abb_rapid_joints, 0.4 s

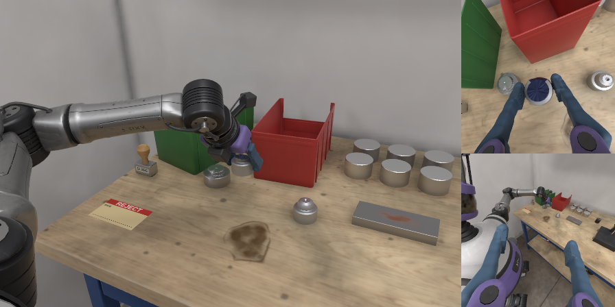R joints 83 34 -14 115 -60 86 23, 307 -121 422, 1 93 -36, 96 -11 -26, 100. L joints 79 98 -71 114 -120 78 64, 431 607 100, 45 44 -78, 70 -71 0, 46. Torso joints 179. Camera 214 -93 492, 23 86 -46, 96 -28 -4
T_ROB_R: MoveAbsJ [83.3,34.1,-14.0,114.7,-59.8,86.4,23.2], vmax, fine, tool0;
T_ROB_R: g_MoveTo 100.0;
T_ROB_L: MoveAbsJ [78.6,97.6,-71.3,114.3,-120.1,77.6,63.9], vmax, fine, tool0;
T_ROB_L: g_MoveTo 46.5;
Set_torso [179.1];

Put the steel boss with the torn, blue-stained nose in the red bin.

T_ROB_R: MoveAbsJ [82.7,34.3,-13.8,115.1,-59.8,86.3,23.1], vmax, fine, tool0;
T_ROB_L: MoveAbsJ [83.1,84.3,-63.5,95.3,-121.1,86.8,52.7], vmax, fine, tool0;
T_ROB_L: g_MoveTo 36.9;
Set_torso [181.8];
